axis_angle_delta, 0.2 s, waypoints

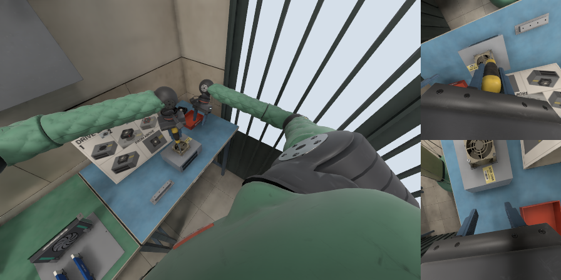R 683 -402 163, -12 41 -91, 96 28 0, 60. L 584 -202 255, 0 0 -100, 27 96 0, 29. Base. Head -38 50. Camera 124 -54 770, 50 -39 -77, -62 -79 0

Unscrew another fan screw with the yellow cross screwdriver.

right position: 0.0 0.0 0.0
left position: 0.0 -0.1 -0.3; rotation: 0.00 0.00 1.00 19.1; gripper: 0.0
